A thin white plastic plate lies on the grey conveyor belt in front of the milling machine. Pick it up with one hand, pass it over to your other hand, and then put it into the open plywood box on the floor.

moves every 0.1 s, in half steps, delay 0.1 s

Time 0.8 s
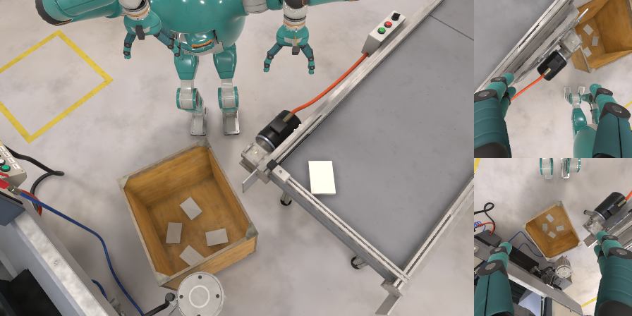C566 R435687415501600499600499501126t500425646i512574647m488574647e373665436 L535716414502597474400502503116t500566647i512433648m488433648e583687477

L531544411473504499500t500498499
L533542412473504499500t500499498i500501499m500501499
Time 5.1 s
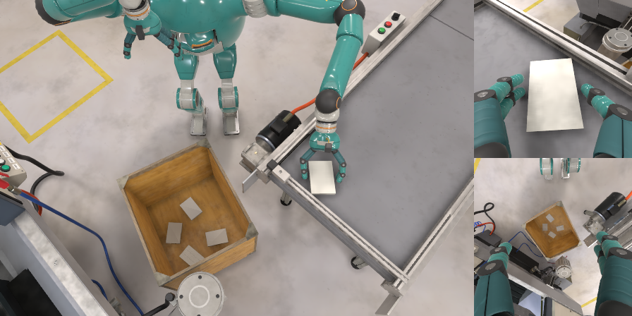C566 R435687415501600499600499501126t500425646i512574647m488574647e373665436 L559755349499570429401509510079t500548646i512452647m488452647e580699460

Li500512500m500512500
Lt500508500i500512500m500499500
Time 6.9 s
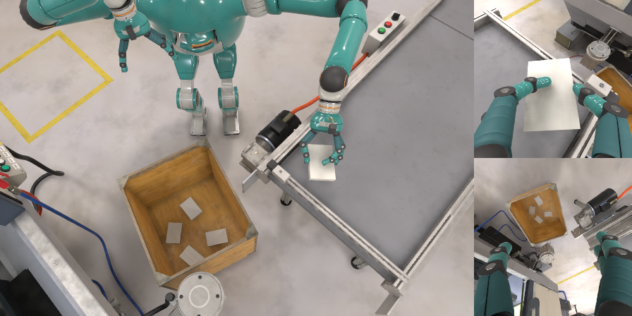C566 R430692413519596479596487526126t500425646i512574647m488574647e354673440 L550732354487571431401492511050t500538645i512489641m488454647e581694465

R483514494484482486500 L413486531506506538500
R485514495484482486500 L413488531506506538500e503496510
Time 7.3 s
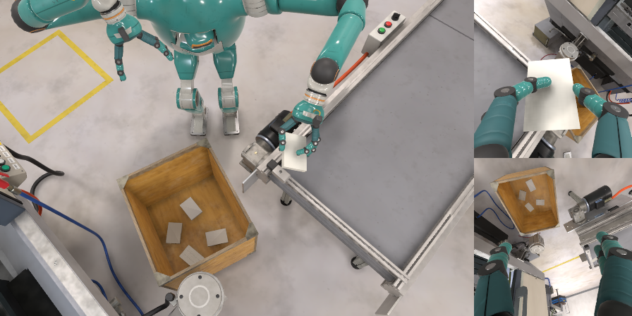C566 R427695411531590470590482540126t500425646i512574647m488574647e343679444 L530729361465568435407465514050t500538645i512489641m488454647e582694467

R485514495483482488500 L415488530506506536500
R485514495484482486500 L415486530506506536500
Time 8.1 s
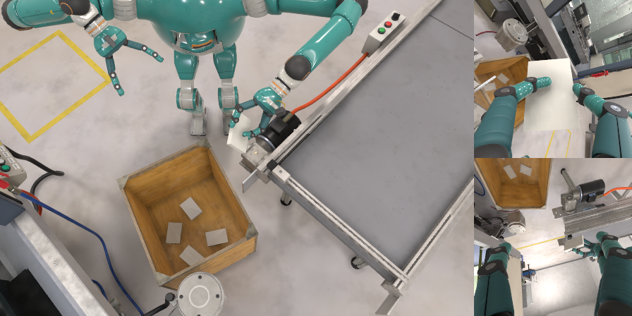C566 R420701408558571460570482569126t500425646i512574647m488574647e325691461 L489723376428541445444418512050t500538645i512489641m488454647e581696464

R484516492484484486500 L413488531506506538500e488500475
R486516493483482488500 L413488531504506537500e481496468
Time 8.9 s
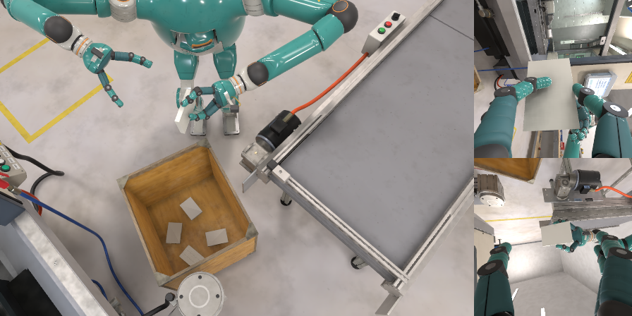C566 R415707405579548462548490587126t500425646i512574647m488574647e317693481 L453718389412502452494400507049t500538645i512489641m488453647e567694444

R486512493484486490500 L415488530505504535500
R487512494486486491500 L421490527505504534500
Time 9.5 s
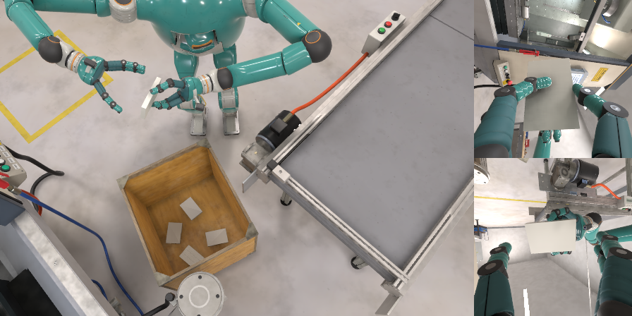C566 R411710403588534468534500594126t500425646i512574647m488574647e317693483 L429714397415475454528404501049t500538645i512489641m488453647e548702428

L500502500
hold
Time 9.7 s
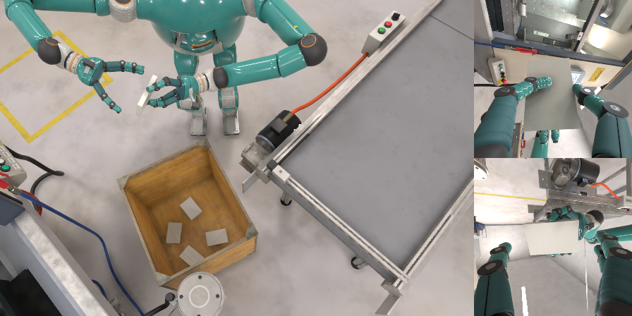C566 R411710403588534468534500594126t500425646i512574647m488574647e317693483 L429714397415475455528404501049t500538645i512489641m488453647e548703428

R502500501
R514500496499498502500
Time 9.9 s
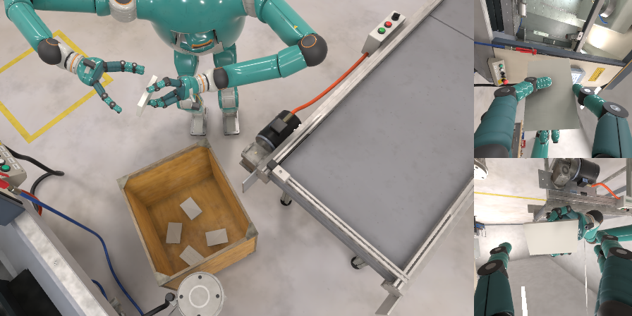C566 R411710403588534468534500594126t500425646i512574647m488574647e317693483 L429714397414475455528404501049t500538645i512489641m488453647e548703428

R529500491499496504500
R539502486499496504500
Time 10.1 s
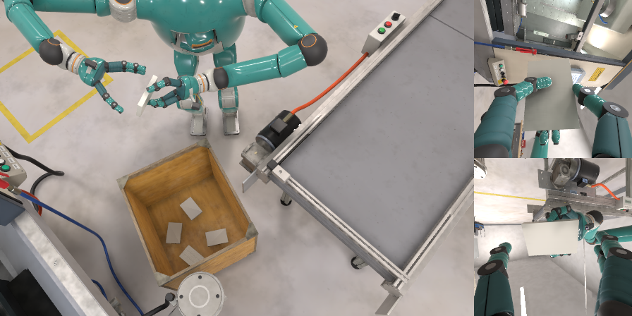C566 R414710402588535469532501595126t500425646i512574647m488574647e317694480 L429714397415475454528404501049t500538645i512489641m488453647e548703428

R544506483499496504500
R539510486
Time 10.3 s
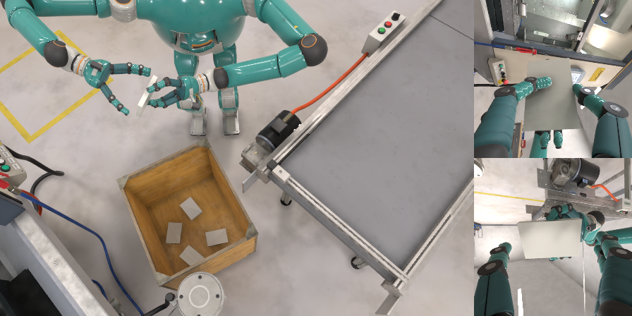C566 R419711401588536471531502595126t500425646i512574647m488574647e318696474 L429714397414475454528404501049t500538645i512489641m488453647e548703428

R531510490
R517508495
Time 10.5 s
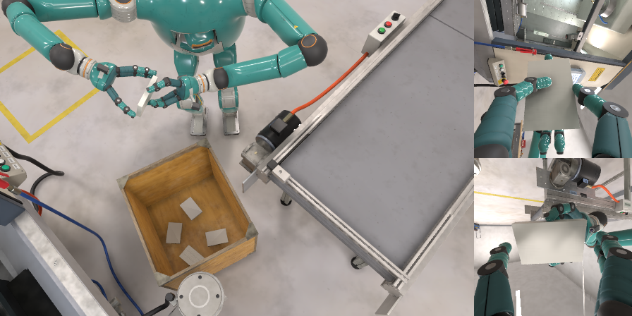C566 R423712399588536471531502595126t500425646i512574647m488574647e319698470 L429714397414475455528404501049t500538645i512489641m488453647e548703428

R506502500
hold
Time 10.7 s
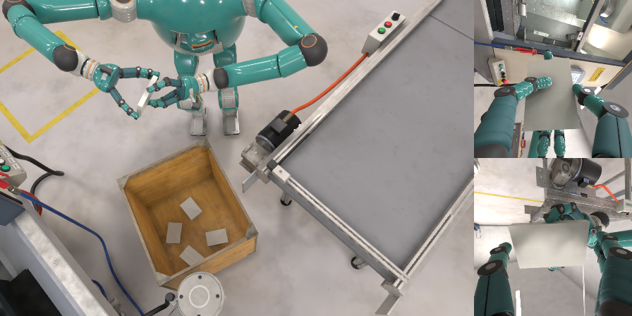C566 R423712399588536471531502595126t500425646i512574647m488574647e319698469 L429714397414475455528404501049t500538645i512489641m488453647e548703428

R500500500t500503500i500497500m500497500
Rt500512500i500489500m500489500
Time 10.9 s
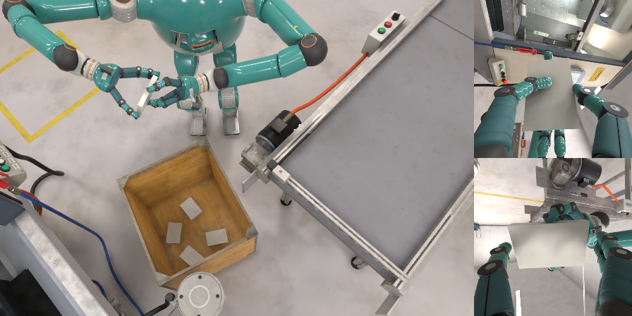C566 R423712399588536471531502595126t500426646i512573647m488573647e319698469 L429714397414475455528404501049t500538645i512489641m488453647e548703428

Ri500488500m500488500
Rt500510499i500489499m500489499
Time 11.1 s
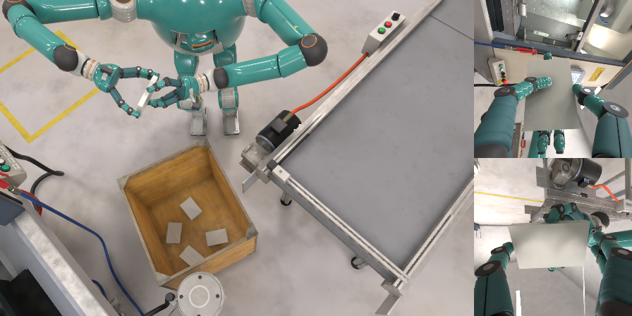C566 R423712399588536471531502595113t500434646i512564647m488564647e319698469 L429714397414475455528404501049t500538645i512489641m488453647e548703428

Rt500499500i500490499m500490499
Rt500494501i500489500m500489500
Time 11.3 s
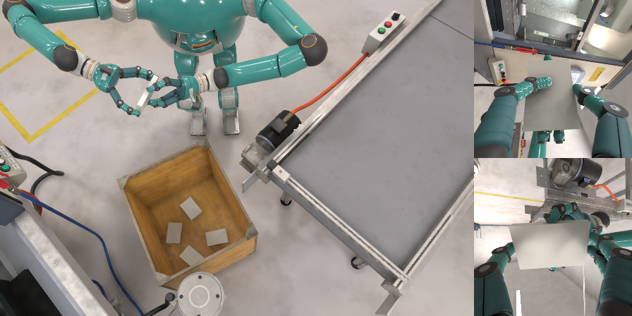C566 R423712399588536471531502595107t500434645i512559646m488559646e319698469 L429714397414475455528404501049t500538645i512489641m488453647e548703428

Rt500503502i500498501m500498501
Rt500520503i500493502m500493502
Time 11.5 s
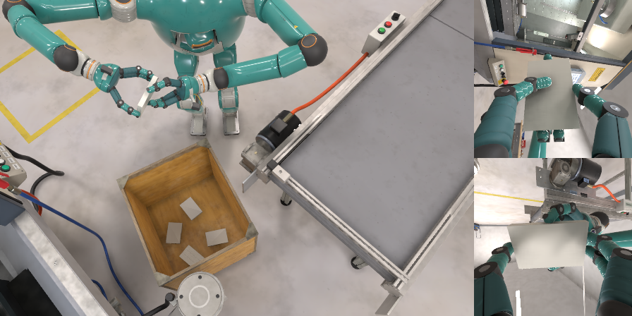C566 R423712399588536471531502595108t500431646i512556646m488556646e319698469 L429714397415475454528404501049t500538645i512489641m488453647e548703428

Rt500533503i500485502m500485502
Rt500533502i500478501m500478501
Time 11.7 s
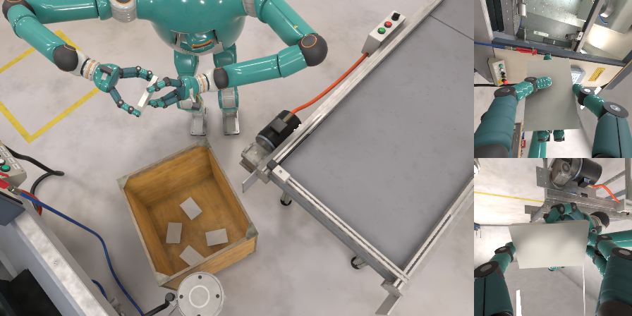C566 R423712399588536470531502595105t500436647i512558647m488558647e319698469 L429714397414475455528404501049t500538645i512489641m488453647e549703428

Rt500532500i500474500m500474500
Rt500533500i500473500
Rm500474500
Rt500532500i500474500
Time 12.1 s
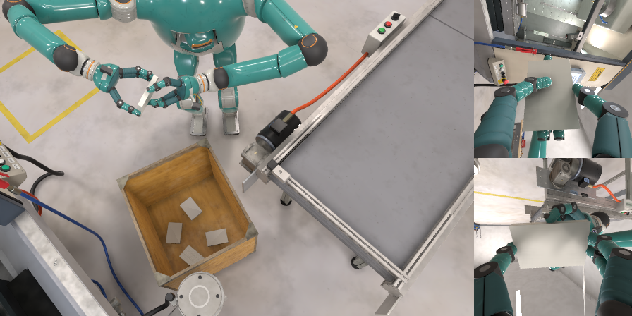C566 R423712399588536471531502595104t500436646i512557647m488557647e319698469 L429714397414475455528404501050t500538645i512489641m488452647e549703428

hold
Lt500480496m500529496
Lt500492499m500512499
Lt500501500i500499500m500499500
Lt500502500i500498500m500499500
R497498501 L502502501t500503500i500496500m500498500
R479494505499498504500 L521508501t500504500i500495501m500497501
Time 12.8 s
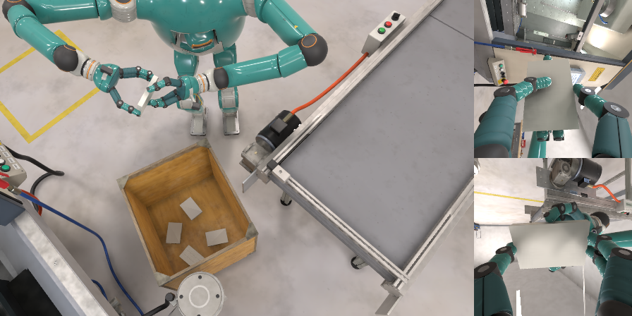C566 R423712399588536471531502595104t500436646i512557647m488557647e319698470 L429714397414475455528404501054t500540645i512488641m488450647e549703428

R459494509498496506500 L545514505t500511500i500478504m500489500
R466516501497490514500 L563516513500500489500t500518500i500463506m500482500
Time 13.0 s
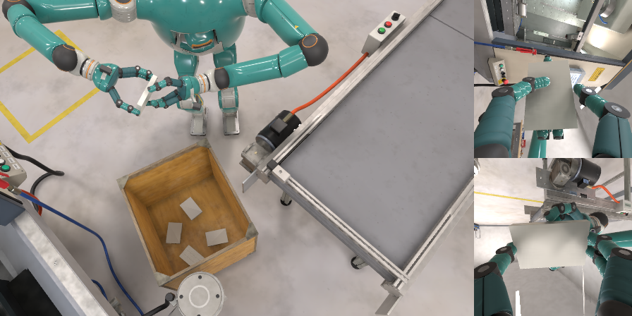C566 R420712400588538471530503595104t500436646i512557647m488557647e318697473 L432715397415475454528404501059t500542645i512485642m488448647e553704431

R485546488496482524500e510502472 L569516520497498478500i500463503m500486499
R503564480494478530500e519512445 L550508520498498470500i500474501m500494500
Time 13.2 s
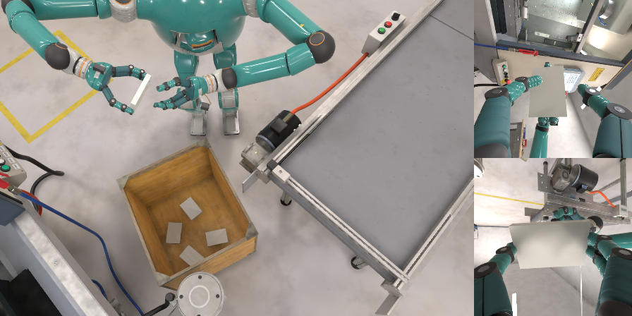C566 R417715400587543475525506597104t500436646i512557647m488557647e319697470 L439717399414480454522403501088t500554645i512461647m488436647e561701437

R510568476493478532500e521520440 L523498521497496465500t500503500m500502500
R510570478496478530500e526520437 L507490522498496463500m500505500
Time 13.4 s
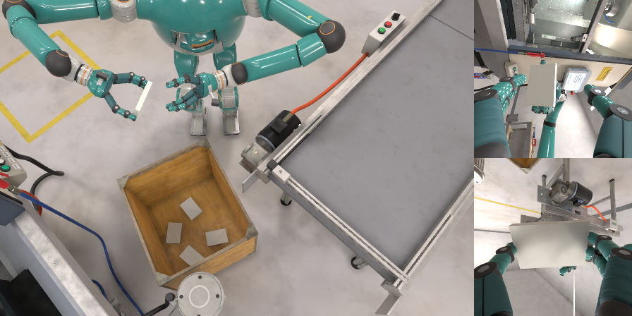C566 R418725397582555482513511598104t500436646i512557647m488557647e321699464 L444717402412492453507400503102t500559645i512444647m488434647e564695441

R510570476494478530500 L505488521499496461500i500498500m500507500
R512570477493478532500 L507490522497496461500m500506500
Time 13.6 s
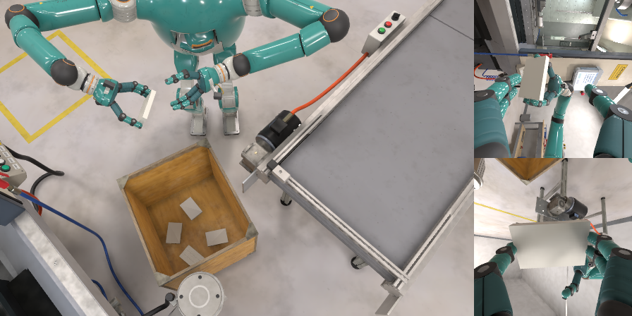C566 R419732394577563488504514599104t500436646i512557647m488557647e325701457 L445716404413504451493400504101t500559645i512443647m488438647e564686445

R512570477493478532500 L507490522496494463500
R512568479494480530500 L505490521498494463500e482422538
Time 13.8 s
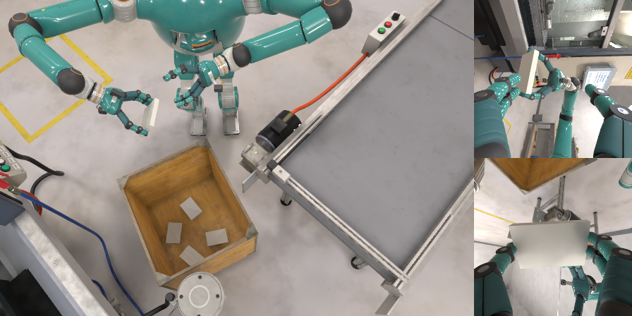C566 R420738392571570492496516599104t500436646i512557647m488557647e328704450 L445716406414513450483402505100t500559645i512443647m488441647e562677449

R512568479494480530500 L505490521499496461500e480428540
R512562479495480528500 L506490519499496466500e481442536
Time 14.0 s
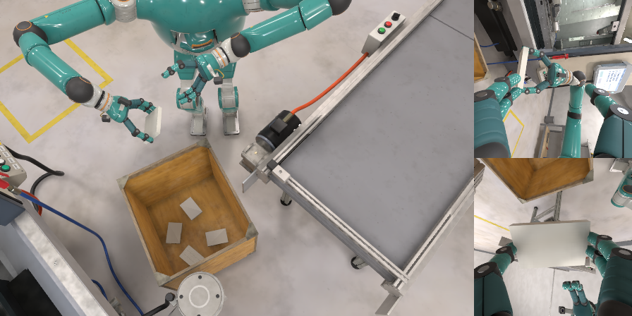C566 R421748389561579496484517597104t500436646i512557647m488557647e333706445 L446715409419527448466406506100t500559645i512443647m488442647e561669453

R510554482495482526500 L505492517498496470500e490468522
R510552484494484523500 L503494516497496472500e495488509
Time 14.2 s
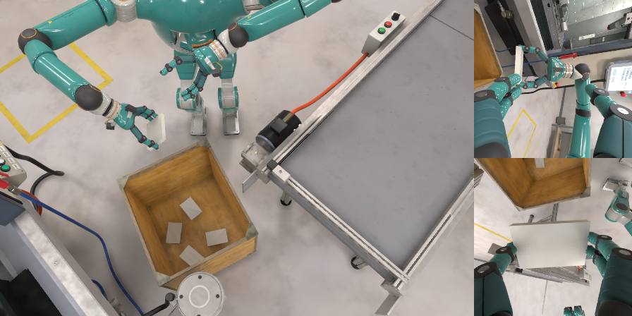C566 R422753388555583499477517596104t500436646i512557647m488557647e337707440 L447714410422533447458409506100t500559645i512443647m488442647e559665456

R511558481493482525500 L504492518498496470500e494490504
R512566479495480528500 L505492521499496466500e489488502
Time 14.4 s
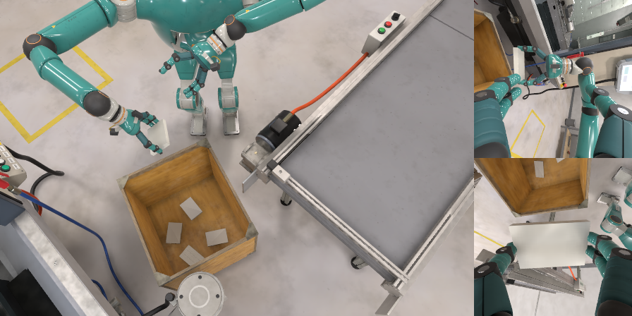C566 R423759386548588500470516594104t500436646i512557647m488557647e341708436 L447713412426540446449414506100t500559645i512443647m488442647e559664457

R512568477494480530500 L505492521499496461500e482486496
R512570479493480532500 L503492522499496461500e474484491
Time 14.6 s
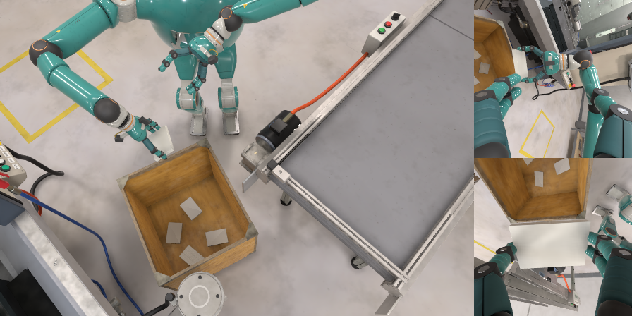C566 R424767383538593502461514591104t500436646i512557647m488557647e348710431 L448712414433549444438422506100t500559645i512443647m488442647e557663456

R514570479493478532500 L503492522498494463500e468480489
R514570479494478530500e566514464 L504492525498494463500e462478487
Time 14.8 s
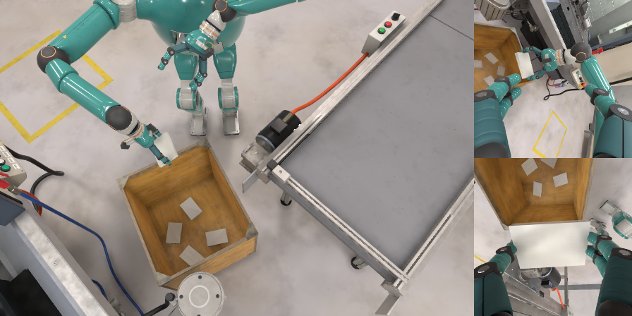C566 R425777380523597503450510586104t500436646i512557647m488557647e354712426 L449711417444559442425434505100t500559645i512443647m488442647e554661455

R512566479495480528500e566514470 L504492525499496461500e458478486
R511560481493482527500 L503492522498496463500e455480482
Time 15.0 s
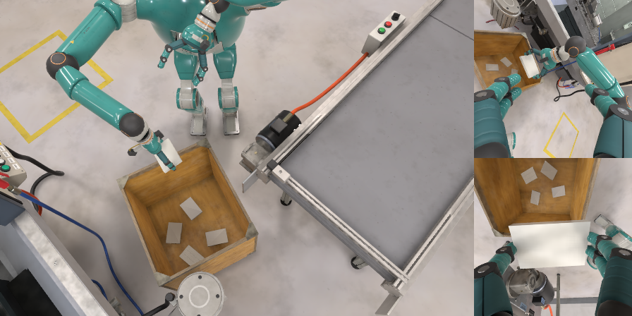C566 R426783379515599502444507583104t500436646i512557647m488557647e362714423 L449711419452564441418443505100t500559645i512443647m488442647e550658454

R510552484494484523500 L503492522498496463500e450484478
R508538488496488518500 L504492520498496463500e445488475
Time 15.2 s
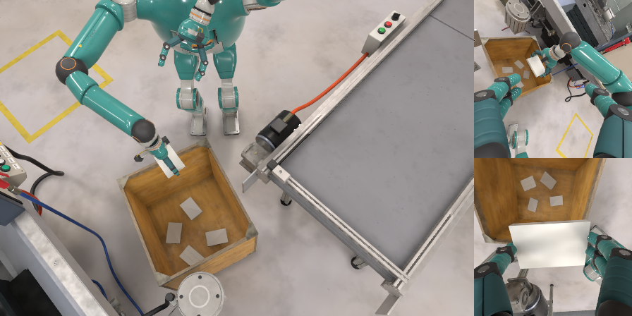C566 R427790376503600501437502578104t500436646i512557647m488557647e368716421 L450710422465571439409458504100t500559645i512443647m488442647e544657452

R505520493 L504492520498496463500e442490473
R501506498499498502500 L503492522497496465500e439494475
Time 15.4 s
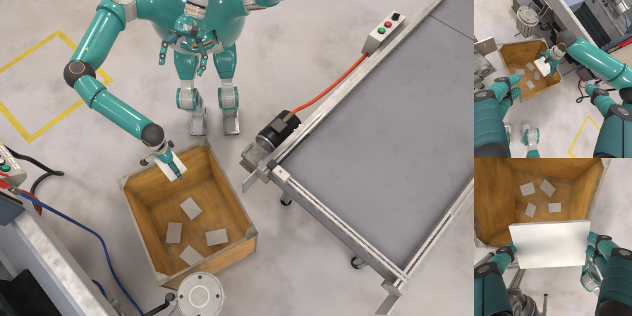C566 R428793375500600500435500576104t500436646i512557647m488557647e371717420 L451709423473574438405468503100t500559645i512443647m488442647e538656449

L503494522497496465500e440494479
L502494518498496470500e440494483
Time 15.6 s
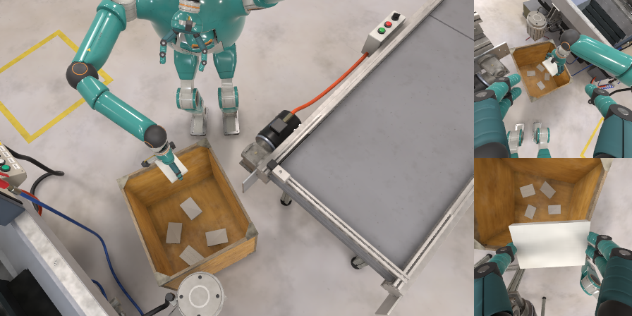C566 R427793375499600500435499576104t500436646i512557647m488557647e371717420 L452709426484576437402481502100t500559645i512443647m488442647e532655446

R500498500498500499500 L501494515497496473500e446498483
L502496511497496478500e457502485
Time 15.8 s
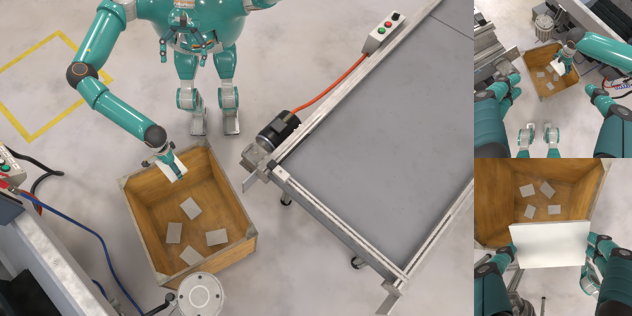C566 R428793375499600500435500576104t500436646i512557647m488557647e371717420 L452708428493577436400492501100t500559645i512443647m488442647e526655445

L502498507500498487500e475502491
hold
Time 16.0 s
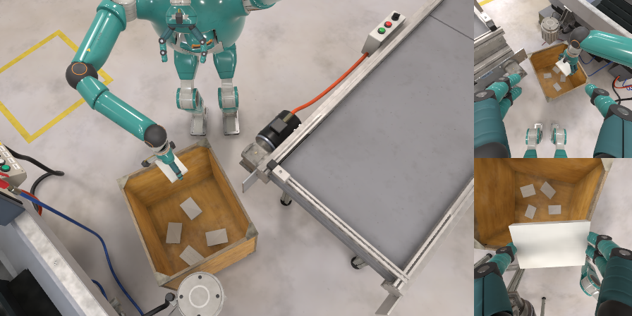C566 R427793375500600500435500576104t500436646i512557647m488557647e370717420 L452708429500577436400499500100t500559645i512443647m488442647e523655444

hold
hold
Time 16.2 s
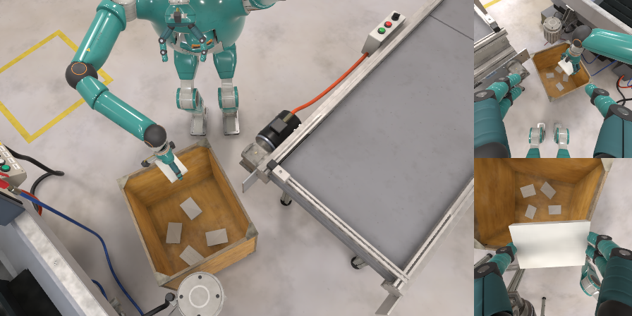C566 R428793375500600499435500576104t500436646i512557647m488557647e370717420 L452707429500577436400500500100t500559645i512443647m488442647e523655443

hold
R500504500e498514499 L500506500e497514490
R502512501e496534499 L501514498e495530479
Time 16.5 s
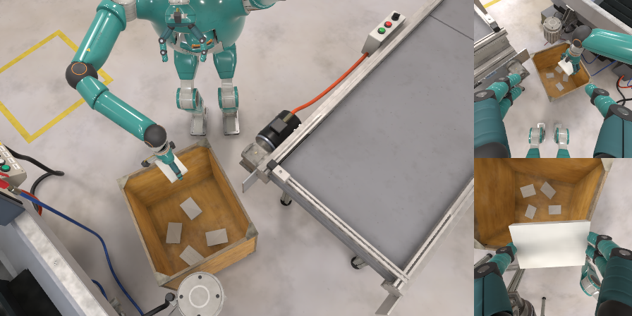C566 R427793375500600499435500576104t500436646i512557647m488557647e370718420 L452707429500577436400500499100t500559645i512443647m488442647e523656443

R499524502502500501500e494546498 L499522497e492542474
R500530500e494550498 L500530500e491548476
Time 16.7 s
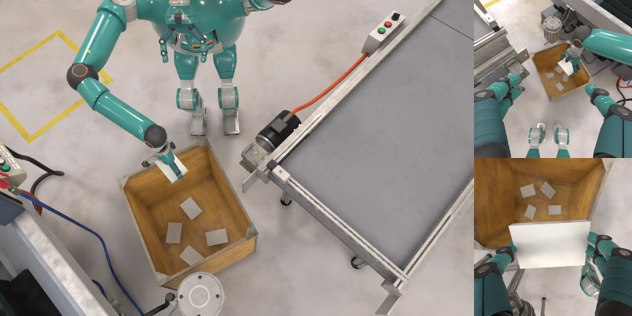C566 R428795375500600500435500576104t500436646i512557647m488557647e370723420 L452710429500577436400499499100t500559645i512443647m488442647e522660440

R500536500e492558497 L500538500e490556473
R500542500e492560497 L500542500e488560473
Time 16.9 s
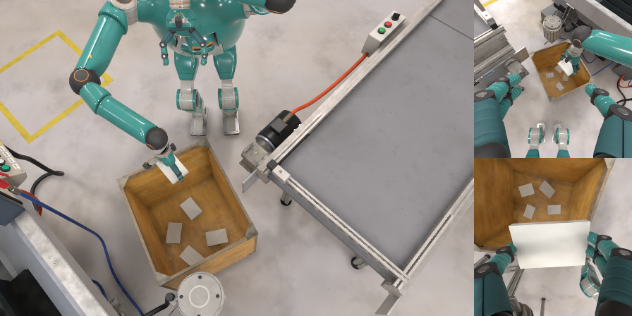C566 R428800375499600500435499576104t500436646i512557647m488557647e369729419 L452715429500577436400499500100t500559645i512443647m488442647e521667437

R500550500e495564496 L501550498e488562473
R502550501e495564496 L501552498e488560475
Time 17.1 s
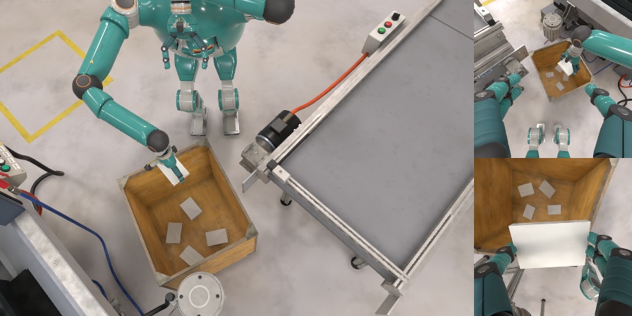C566 R427805375499600500435499576104t500436646i512557647m488557647e369736419 L452718429500577436400499500100t500559645i512443647m488442647e520673434

R502544501e495558496 L500546500e490554480
R500540500e493552495 L500540500e491550482
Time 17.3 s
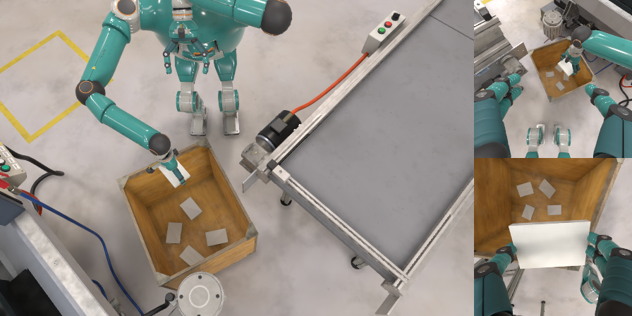C566 R428810375499600500435499576104t500436646i512557647m488557647e368743419 L453724428500577436400500500100t500559645i512443647m488442647e519680431

R500538500e494550494 L500538500e491550484
R502544501e494556494 L500544500e489554482
